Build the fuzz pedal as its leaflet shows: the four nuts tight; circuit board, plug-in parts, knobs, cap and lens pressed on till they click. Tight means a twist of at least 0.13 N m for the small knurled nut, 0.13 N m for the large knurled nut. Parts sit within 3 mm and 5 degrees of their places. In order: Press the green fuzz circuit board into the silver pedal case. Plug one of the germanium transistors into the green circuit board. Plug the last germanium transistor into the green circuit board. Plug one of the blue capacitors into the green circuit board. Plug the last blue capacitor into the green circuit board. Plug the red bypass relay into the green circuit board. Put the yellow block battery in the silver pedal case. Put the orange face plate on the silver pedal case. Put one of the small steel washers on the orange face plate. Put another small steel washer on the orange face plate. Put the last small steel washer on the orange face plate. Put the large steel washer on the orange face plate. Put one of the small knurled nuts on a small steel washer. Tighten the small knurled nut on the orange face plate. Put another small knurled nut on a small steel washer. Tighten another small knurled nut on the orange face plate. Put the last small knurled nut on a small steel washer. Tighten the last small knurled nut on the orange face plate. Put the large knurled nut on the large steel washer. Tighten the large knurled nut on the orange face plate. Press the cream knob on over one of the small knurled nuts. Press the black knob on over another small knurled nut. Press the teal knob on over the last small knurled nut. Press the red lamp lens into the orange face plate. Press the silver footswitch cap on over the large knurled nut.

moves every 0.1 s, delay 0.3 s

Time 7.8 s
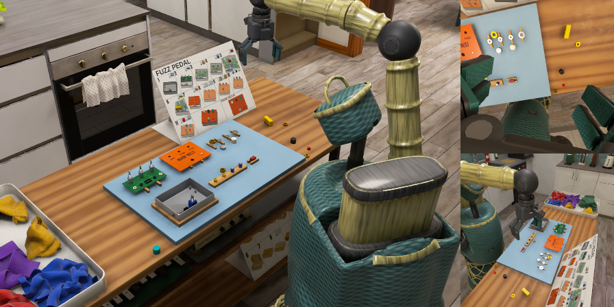C534 R526683665500600500595500531112e619634590

hold
R501500501
R501500502 B499500502
R501500503 B497500504
R501500504500501500500 B496500506
R502500506 B495500508
R503500509500501500500 B494500510
R504500510500501500500 B493500512
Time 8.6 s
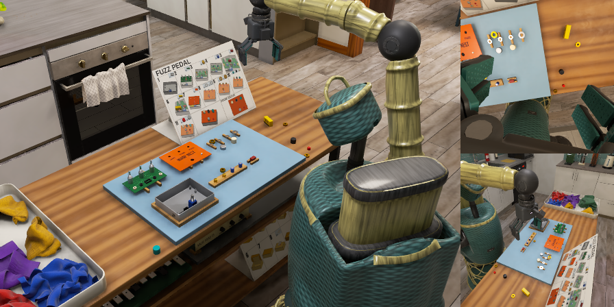C534 R525683665500600500595500532112e619634590

R505499512500502500500 B491500514
R507499514500503500500 B490500515
R509499515 B490500517
R510500518500503500500 B489500519
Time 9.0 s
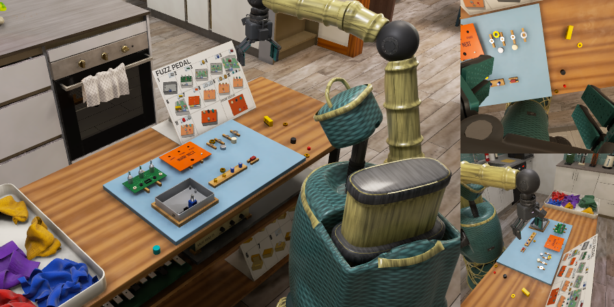C534 R524683664500600500594500533112e618634590

R510501519500503500500 B488500520
R511500520501503500500 B487500520
R513500521501504500500 B486500521
R514500522500504500500 B485500523
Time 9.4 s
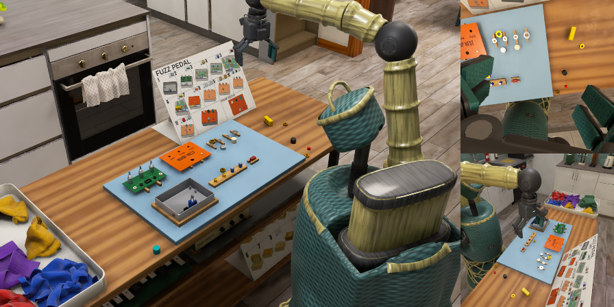C534 R522683663500600499594500534112e617635591

R514500523500504500500 B485500524
R515500524500504500500 B485500524
R516500525500505499500 B485500525
R516500525501505499500 B485500525
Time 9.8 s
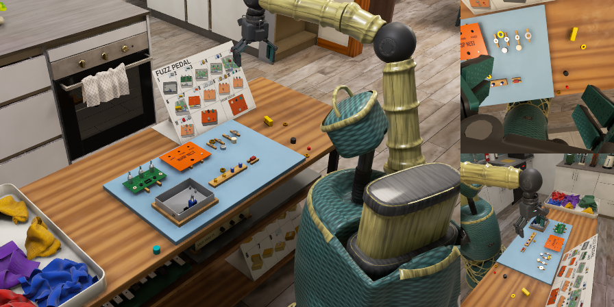C534 R520683662500600500594500535112e616636591

R516500525501505500500 B485500525
R517499525500505500500 B484500524
R518499526500504500500 B484500524
R517500525500504500500 B485500524
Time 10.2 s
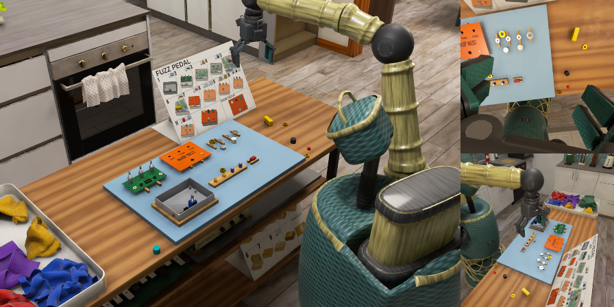C534 R519683662500600500594500535112e615637591

R516500524501505500500e507503512 B486500524
R516500524501505500500e507502512 B486500523
R517500524500504500500 B486500521
R517500522500504500500 B487500520
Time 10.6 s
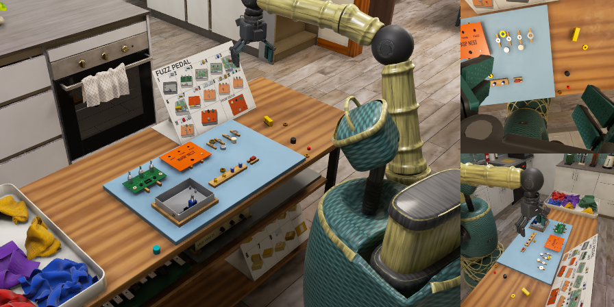C534 R519683661500600499593500536112e616638591

R516501521500504500500 B488500519
R515500520500504500500 B489500518
R515499519501504499500 B490500516
R514500517501504499500 B491500514
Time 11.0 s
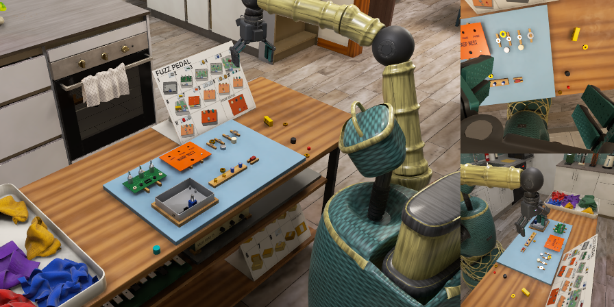C534 R519683662500600500594500535112e617639592

R513500515500503500500 B492500513
R513500514500503500500 B493500511
R511500513 B494500509
R509500510500502500500 B495500507
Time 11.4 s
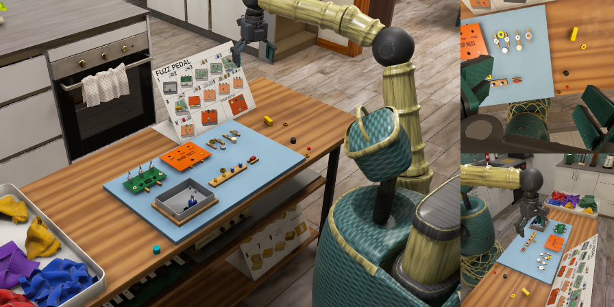C534 R520683662500600500594500534112e617640592

R509499507500502500500 B496500505
R508499505500502500500 B498500503
R506499504
R504501504
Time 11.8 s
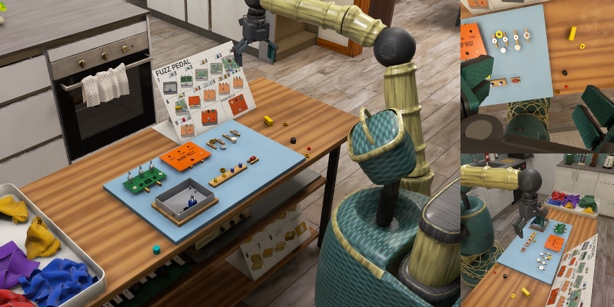C534 R522683663500600500594500534112e619640592

R505501502500501500500
R503499500
hold
hold
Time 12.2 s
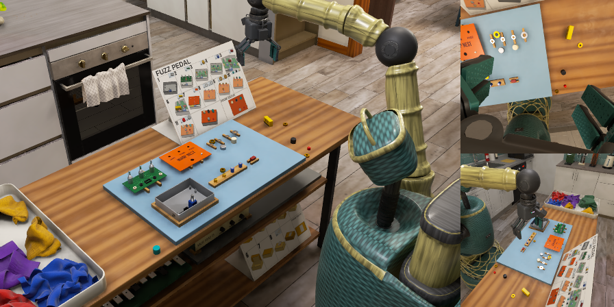C534 R524683665500600500595500533112e620640592

hold
hold
R491505493500499500500
R481511486500498500460
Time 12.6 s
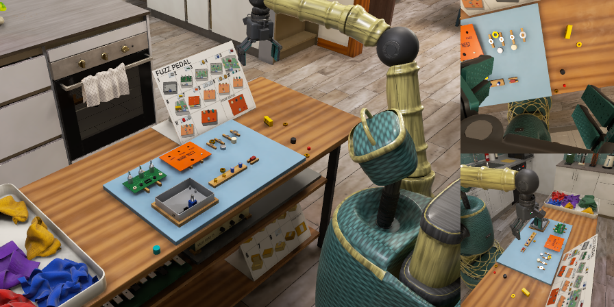C534 R525683665500600500595500532112e620640592

R471516478501498500460
R464519474501497500460
R458523469500495500460
R454527466500494500476
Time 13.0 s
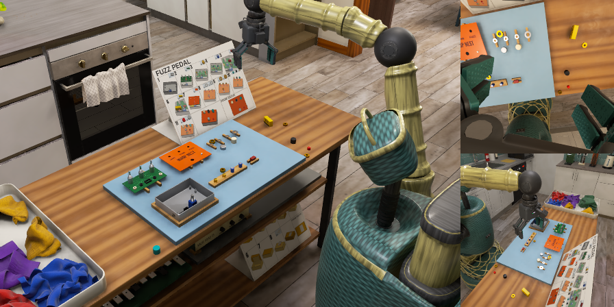C534 R518687659500600500594500534098e616640590

R452528464500493500500e471506494
R451528463500492500500
R450528464500492501500
R450528463500492501500
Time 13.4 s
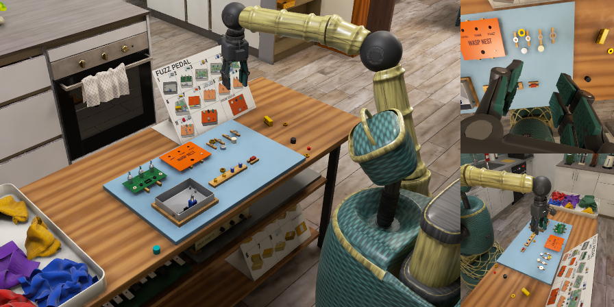C534 R499698645501600500591499542050e604641586

R451527464500492501500
R451527465499492501500
R451527465499492501500
R451527464500492500500
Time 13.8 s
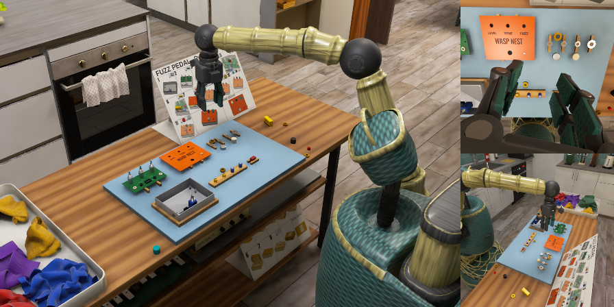C534 R478710629501600501585499552050e588646582

R451527464500492500500
R451527465500492501500e462524494
R453526466500493501500e466527506
R456525467500494501500e469531517
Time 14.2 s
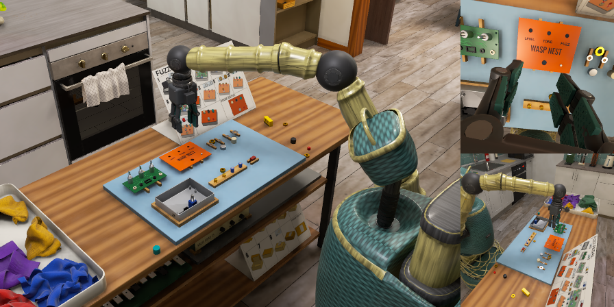C534 R457721614501600500578499562050e571655578

R460523472500495501500e471530514
R465520476500496501500e473529510
R472516479e477524505
R478514484499498501500e482520504
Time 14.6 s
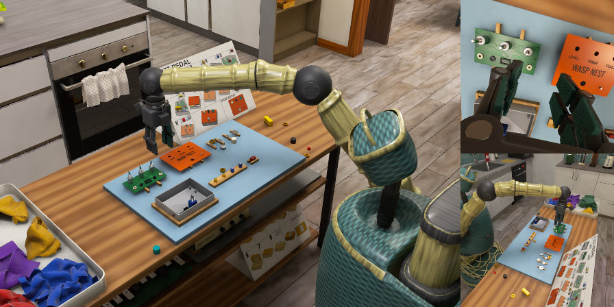C534 R440731601501600500573499569050e560664581

R487511490e489514506
R493511495e495509507
Re499504505
hold
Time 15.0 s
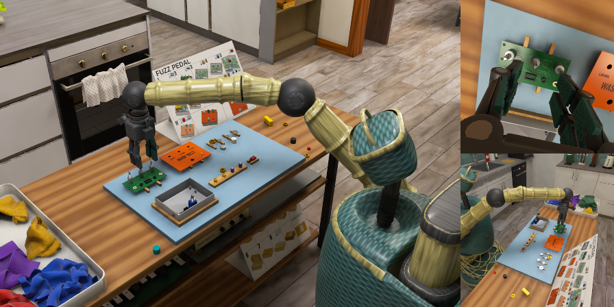C534 R428739592500600500570500571050e548677584

hold
R500500500
R500502500500500500478
R500510500
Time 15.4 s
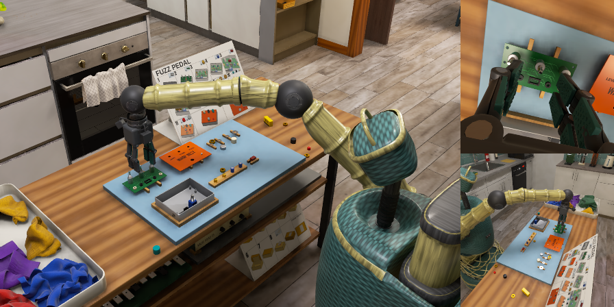C534 R428740592500600500570500571050e548678585

R500518500
R500522500
R501521500
R501517500
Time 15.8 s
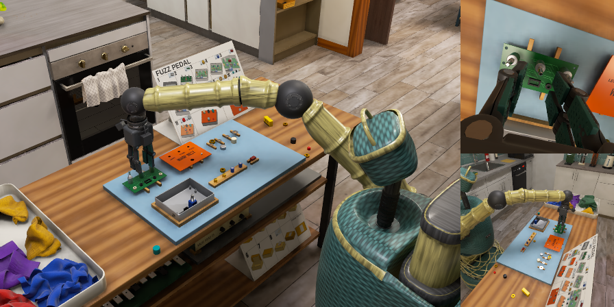C534 R428744592500600500570500571028e548678585

R500512500
R500506500
hold
hold
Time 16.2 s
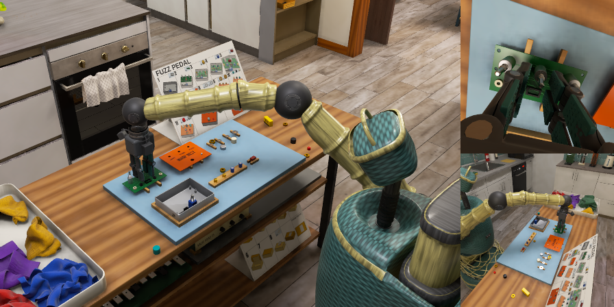C534 R428752592500600500570500571028e547679586

R500499500500499500472
hold
hold
R500500500
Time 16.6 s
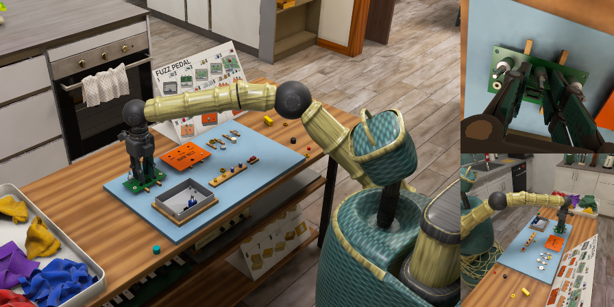C534 R428752592500600500570500571028e547679586

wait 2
R501488499
R504477496
R517476486e518478496
R532482475e530466495
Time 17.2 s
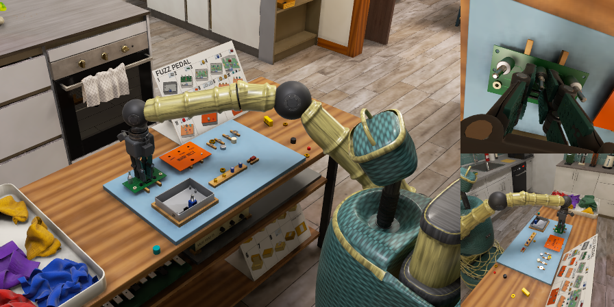C534 R428752592500600500569500572016e547679586

R543487467e539460493
R547490464e541461490
R545493465e537467490
R540494469e532473490
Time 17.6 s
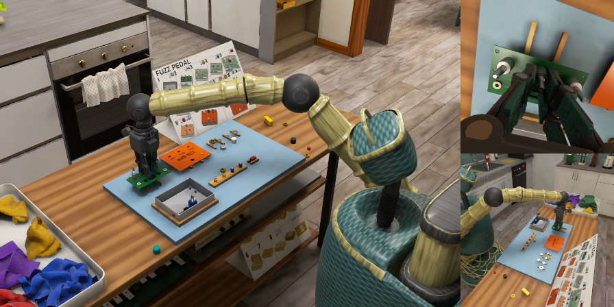C534 R437744585499600500569500572016e559666583

R533496475e526480492
R525499480e519486494
R516505487500501499500e510493497
R507509494e503498499
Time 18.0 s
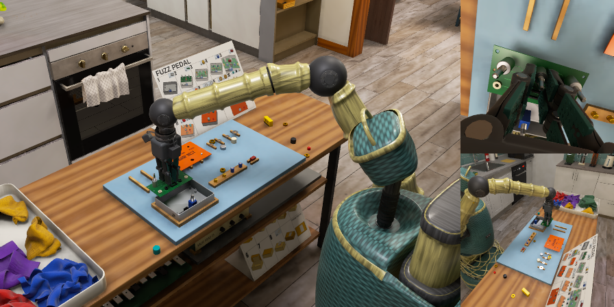C534 R455741571499600500569500572016e574653579

R502507498
hold
hold
hold
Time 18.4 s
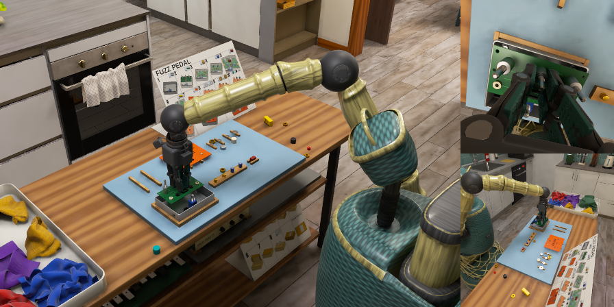C534 R461743567500600501570499571016e576652578

R500503500
R499506499500499500500
R499509499
R500509500
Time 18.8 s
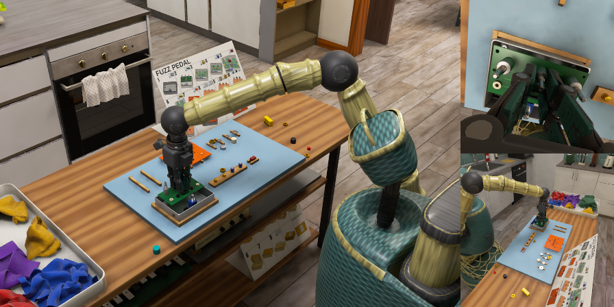C534 R461744566500600500570500571016e576652578

R500509500
R500509500
R500509500
R501509500
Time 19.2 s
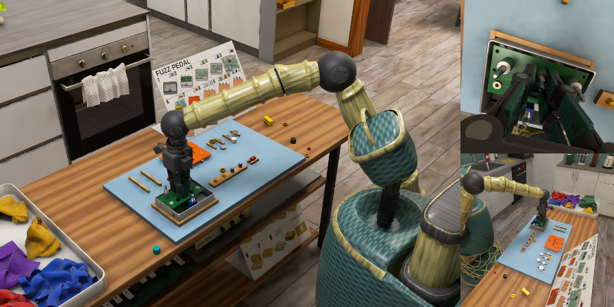C534 R461748566500600500569500572016e575653578

R501509500
R500508500
R500505500
hold
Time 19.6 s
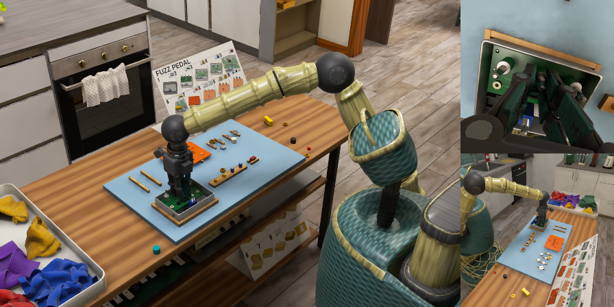C534 R461752566500600500569500572016e574653578

hold
R500503500
R500502500499500499515
R500502500499500500511
R500501500500500500500
hold
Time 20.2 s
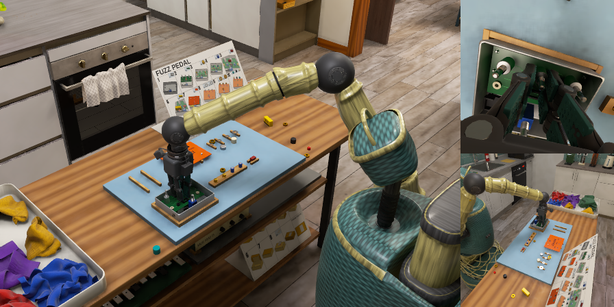C534 R461752566500600501569500572016e574653578

R500499499
R500487500
R501473500
R503459502500498500500e513493503
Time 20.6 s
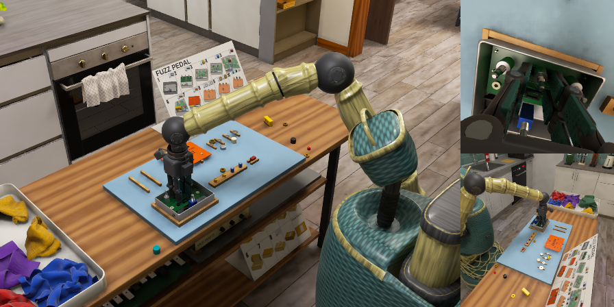C534 R461752566500600500569500572027e574653578

R508455508500494500505
R523474523500477500500
R538499536500460499500
R542513541499453499500e536509566
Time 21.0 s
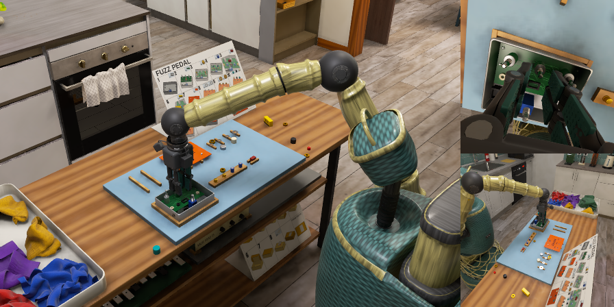C534 R462742567500600500569500573027e577651578

R537514537500455500500e534514563
R529515528500465500500
R522517521500476499500
R512517512500486499500
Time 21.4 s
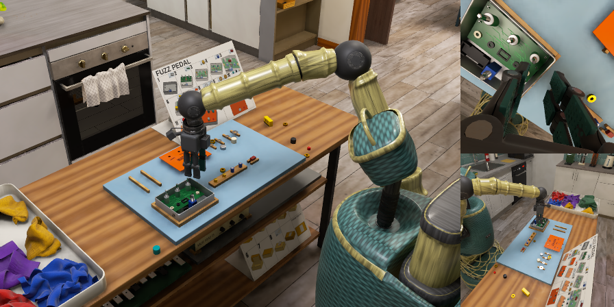C534 R475738580500600500526500597032e591651598

R504515505
R501509501
hold
hold
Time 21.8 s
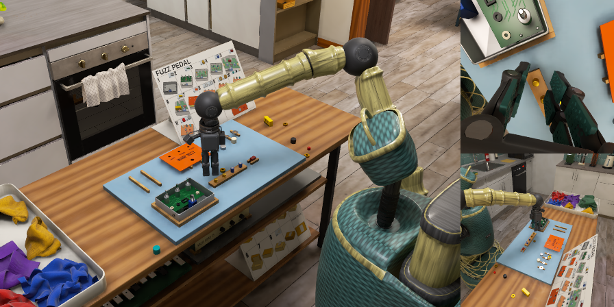C534 R485745590500600500486500599032e598657614

hold
hold
hold
R500509500500500500490
